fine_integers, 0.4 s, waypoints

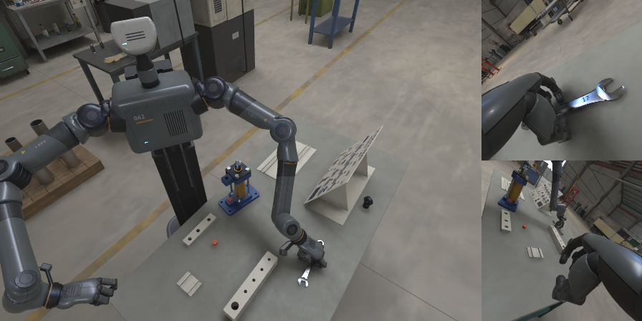R 549 -295 974, 2 28 -96, 11 95 28, 11, tips 17 27 107, 26 66 109, 6 44 75, -13 40 66. L 602 413 780, 4 2 -100, -61 -79 -4, 14, tips 17 -25 108, 26 -67 109, 6 -44 75, -13 -40 66. Base. Camera 981 50 1839, -69 19 -70, 32 95 -6
54869,-29516,97422,1783,30984,4399,1125,1739,2718,10735,2569,6585,10883,560,4401,7505,-1309,4002,6642,60178,41320,78025,-29404,10031,-404,1391,1733,-2528,10780,2583,-6730,10878,560,-4409,7453,-1310,-4011,6645,0,0,0

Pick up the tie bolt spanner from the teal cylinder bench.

54866,-29511,97419,1782,30984,4401,1109,1745,2710,10736,2632,6611,10836,560,4428,7481,-1329,3993,6609,60151,41362,77863,-29402,10026,-402,944,1726,-3042,10748,2582,-6230,10878,560,-4410,7463,-1328,-3984,6578,-2,0,-3
